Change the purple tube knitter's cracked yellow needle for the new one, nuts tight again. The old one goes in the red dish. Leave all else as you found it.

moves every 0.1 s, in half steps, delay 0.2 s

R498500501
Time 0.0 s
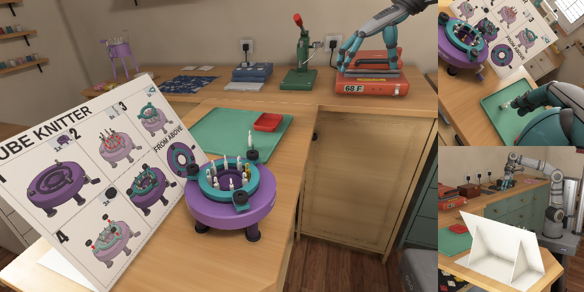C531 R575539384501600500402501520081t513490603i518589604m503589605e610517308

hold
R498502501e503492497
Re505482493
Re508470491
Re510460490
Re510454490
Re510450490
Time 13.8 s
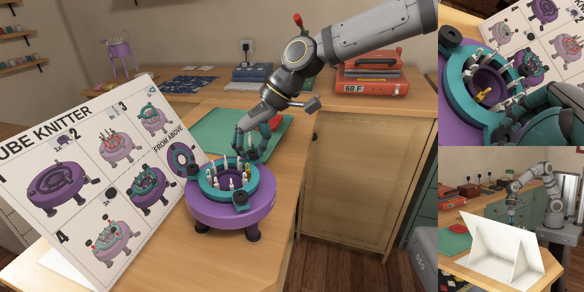C531 R510574364501600500401501490017t513525604i518553605m506555605e599505329

Rt500499500i500501500m500501500
R498500504t500499500i500501500m501502500
Rt499499499i499502499
Rt499499500i499502500m501502500
Rt499492500i499508500m500507500
Rt498491500i499510500m498507500
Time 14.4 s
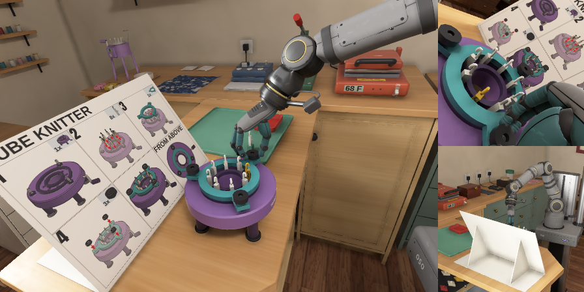C531 R510574365501600500401501490023t514521604i519556605m506558605e598505329

Rt499494500m498504500
Rt499498500i500502500m498501500
R500500500500518500500t500501500i500498500
R500500500500556500500
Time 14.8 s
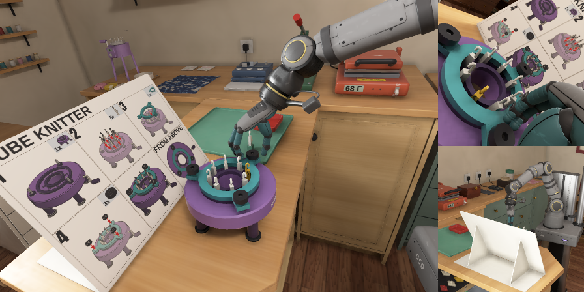C531 R510574365501600500401501490038t513514604i517566605m505564606e598505329

R500500500500590500500
R499500498500606500500
R499498498500608500500
R497496500501606502500
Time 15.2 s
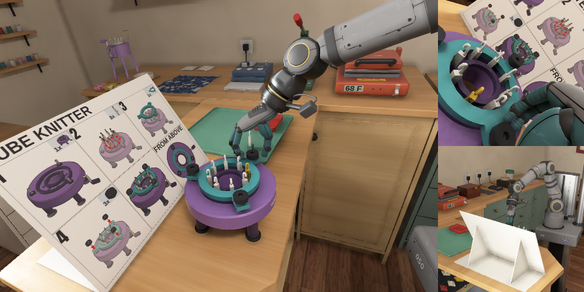C531 R510575365502600500401502514037t513515604i517564605m504564606e598503323

R496494501501606502500e479498465
R497494503504608502500
R497494505504616502500
R498496507506624501500
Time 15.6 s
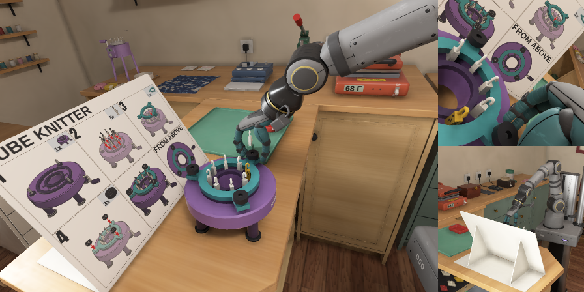C531 R510575365502600497426503567037t513515604i517564605m504564606e596501314

R499496506504630499500
R498498504504632499500
R500498503504632499500
R500500500503614497500
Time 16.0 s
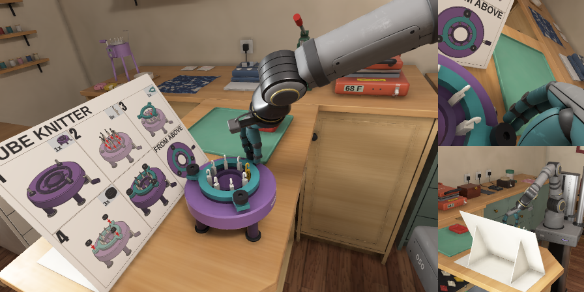C531 R510574365500600497483503598036t513515604i517564605m504564606e587504315

R500500497503574497500
hold
hold
R501500502499504498500
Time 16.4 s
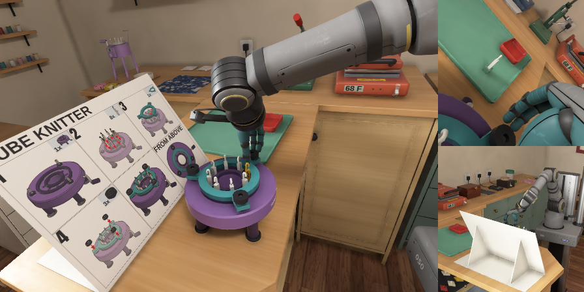C531 R510574366499600499545501589036t513515604i517564605m504564606e574511319

hold
hold
R500500500500500500500
R500500500
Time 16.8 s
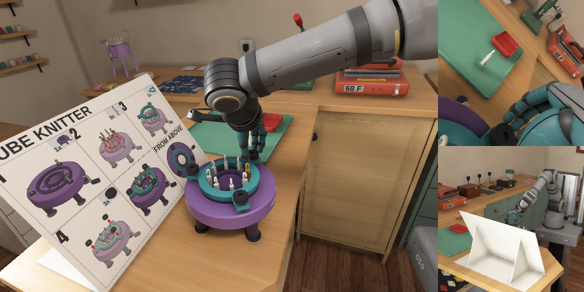C531 R510574366500600499550501586036t513515604i517564605m504564606e572512319

Rt500502500i500499500m500497499
Rt500505500i500496500m500494499
Rm500495500
Rt500504500i500496500m500496500
Rt500504500i500496500m500496500
Ri500496500m500495500
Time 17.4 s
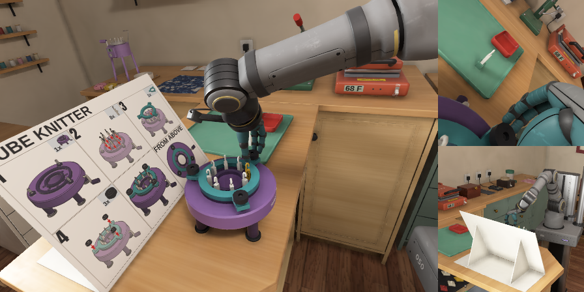C531 R510574366500600499550501586029t513518604i517561605m504559605e572512319

Rt500504500i500496500
Rt500501500i501500500m499500500
Rt500509498i500495499m500498499
Rt501517495i500491497m500495498
R500500500500496500500t501519494i499488497m500494498
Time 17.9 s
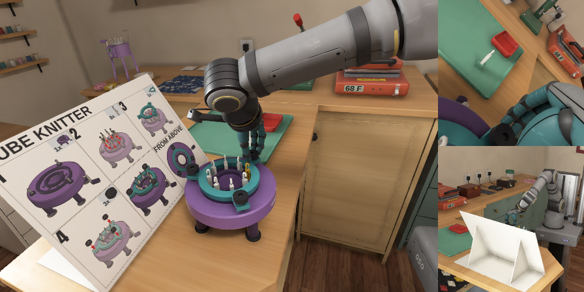C531 R510574366500600499550501586023t513521605i518557605m503556605e572512319

R500500503500464500500t501514496i500491498m500494498
R501500502500424500500t500512497
R501500502500392500500
R501500502500376500500t500513496
R500500500500372500500t501516495i499491497
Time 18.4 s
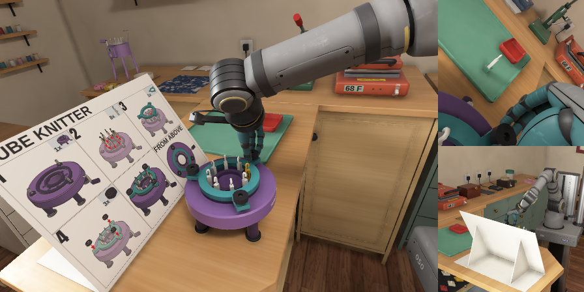C531 R510574366500600499536501593020t513523604i518556605m503555605e576509318

R502500499500370500500t501518494i499490497m501494498
R502500499500376500500t501520494i499489497m501493498
R500500500498384501500
R501500502500394503500t500518494i499488496
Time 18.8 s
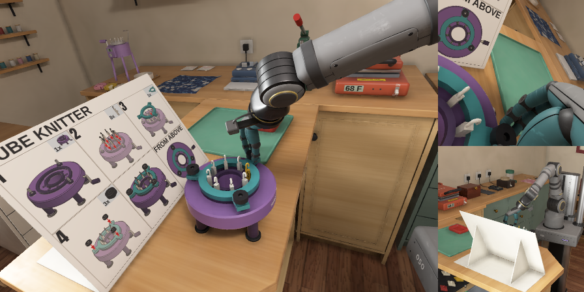C531 R510574365501600498467502594020t514523604i518555605m503555605e590503314

R500500503501400502500m500492497
R500500503501402502500e512504537
R500500503500396503500
R500500503497386503500
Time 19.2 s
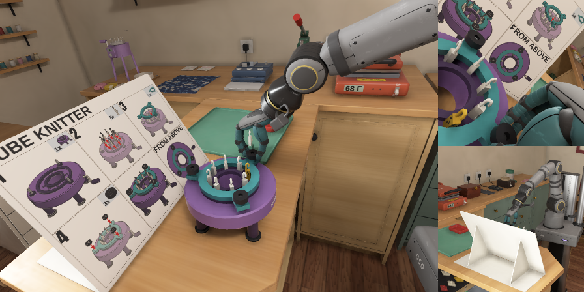C531 R510574365502600499418502557019t514524604i517556605m504556605e596501314

R500500503498404504500
R497500503498438504500
hold
hold
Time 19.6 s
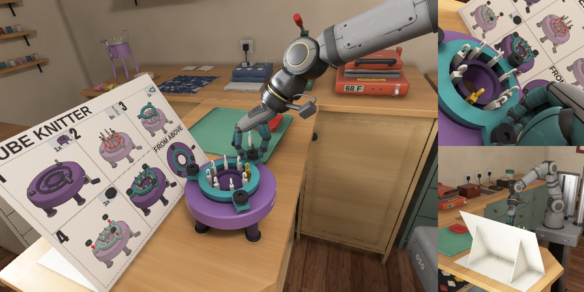C531 R510574365502600501400502502019t514524604i517556605m503555605e596503323

R498500501
hold
Rt498518494
Rt498512497i500492498m501495498
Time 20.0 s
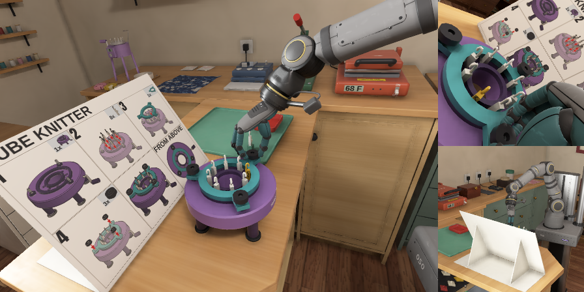C531 R510574365501600501401501490019t514524604i517555605m503555605e596504326

Rt500503500i500498500m500499500
Rt500499500i500501500m500501500
Rt500499500i500502500m500502500
Rt500499500i500502500m500502500
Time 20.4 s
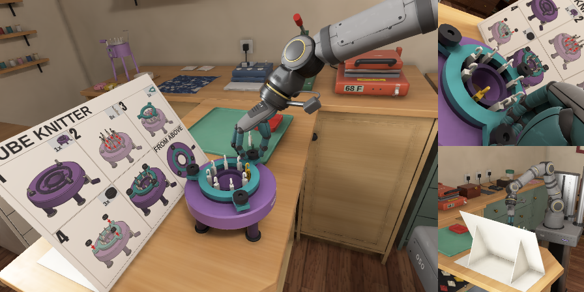C531 R510574365501600500401501490021t514522605i517556605m503555605e596504326

Rt500498500i500502500m500503500
R498500501t499494500i500506500m500507500
Rt499493500
Rt499495500i500504500
Rt499498500
R500500500500512500500
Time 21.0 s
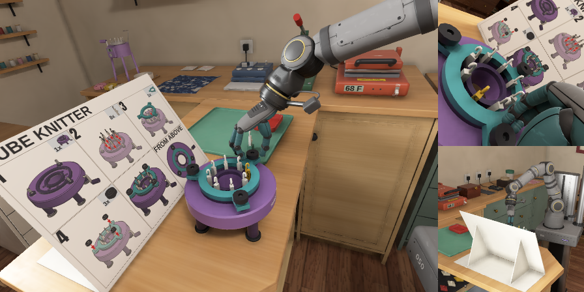C531 R510574365501600500401501490033t514517605i518562605m503562605e596504326

R500500500500548500500
R500500500499584498500
R499500498500602500500
R499498498500602500500
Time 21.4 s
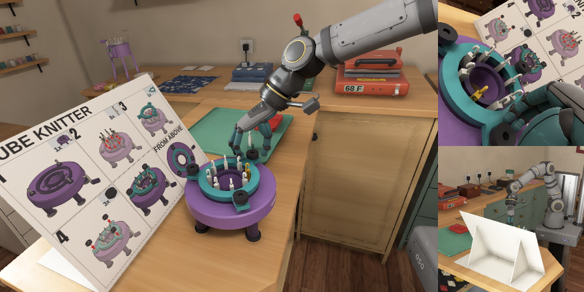C531 R510574365501600500400501498036t513515605i518563605m503564605e596504324

R499496498501598502500
R497496500501596502500
R496496501504598502500
R497498503503606500500
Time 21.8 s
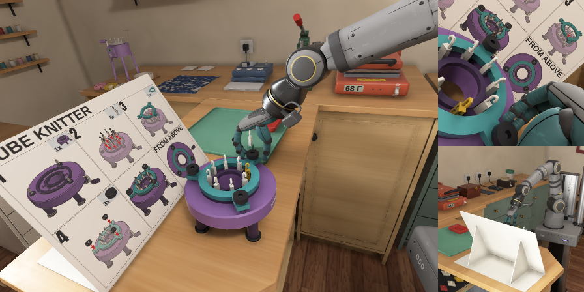C531 R510575365502600498414503551036t513515605i518563605m503564605e596501315

R497498505504618502500
R498496507506626501500e431522507
R499496506504630499500
R500498503503630497500
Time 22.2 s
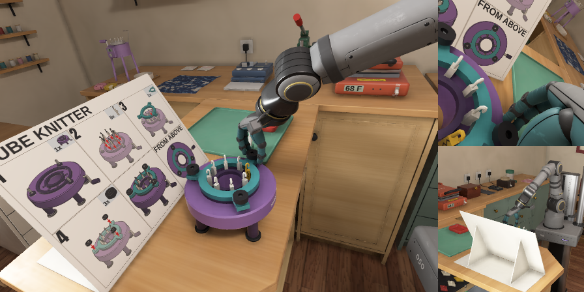C531 R510575365501600497456503590036t513515605i518563605m503564605e592502314

R500498500503628497500
R500500500503598497500
R500500497503558497500
hold
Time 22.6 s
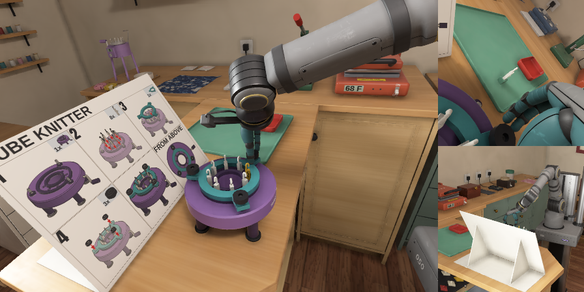C531 R510574366499600498527502596036t513515605i518563605m503564605e578508316

hold
R501500502499502498500
hold
hold
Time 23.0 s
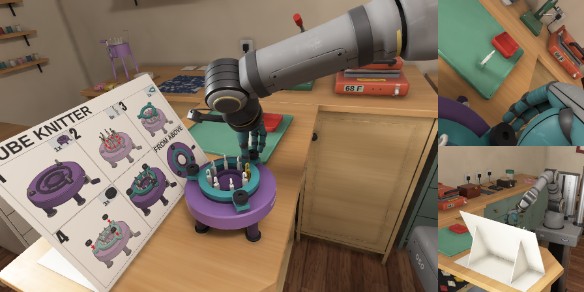C531 R510574365499600500550500587036t513515605i518563605m503564605e572511317

hold
R500500500t500505500i500496500m500495500
Rt500506500
Ri500496500m500495500
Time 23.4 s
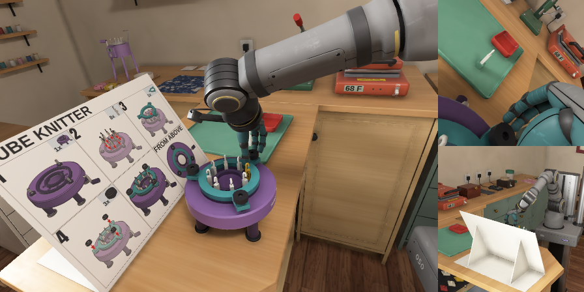C531 R510574366500600499550501586036t513515605i518563605m503564605e572512318

Rt499505500i500496500m500495500
Rt499504500i500496500m500495500
Rt500504500i500496500m500495500
Rt500499500i500501500m500495500
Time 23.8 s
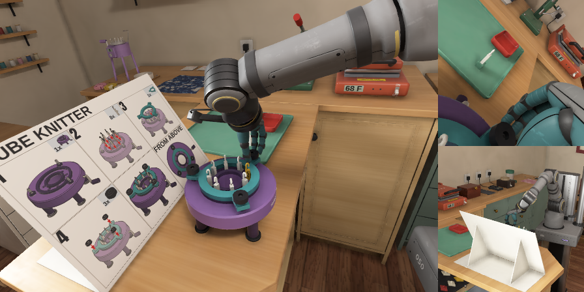C531 R510574366500600499550501587024t513521605i518558605m503557605e572512318

Rt500506498i500497499m500498499
Rt501514496i500492498m500497498
Rt501517495i500490498m500496498
R498500501500486500500t501514496i500492498
R500498503500448500500t502514496i499491497m501495498
R500498503500410500500t502514496
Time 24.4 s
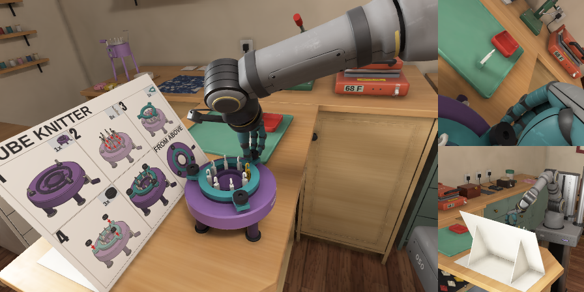C531 R510574365500600499550501587020t512523604i518557605m503555605e572512318

R500498503498384501500t502516495i499490497m501495498
R498498501498374501500t502518494i500489497m500494498
R498500501500370500500t503520494i500488497
R500500500501374502500
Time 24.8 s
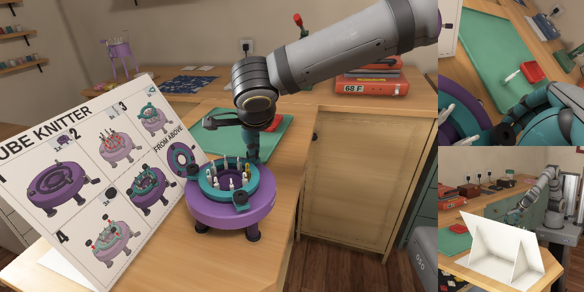C531 R510574365500600498504501600019t512523604i517556605m504554605e580506315

R500500500501384502500
R498500501501394502500
R498500501501400502500
R498500501501402502500
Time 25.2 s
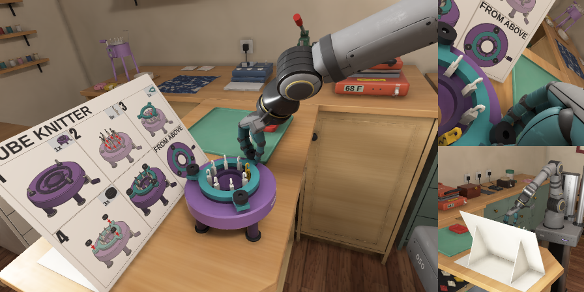C531 R510574365501600498440502580019t513524604i518557605m503554605e593502312

R498500501501402502500
R496500501501394502500e499512555
R496500501498386501500t500518494i500486496
R497500500497410503500
